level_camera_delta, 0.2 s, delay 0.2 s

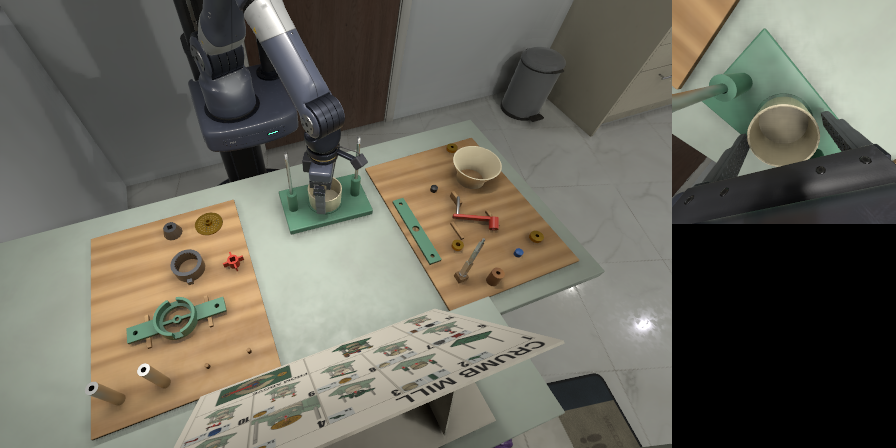R -25 688 580, 0 100 0, -13 0 -99, 100. Base. Camera 1582, 0 82 58, 100 0 0

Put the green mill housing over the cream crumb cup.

R500485500 B500500500
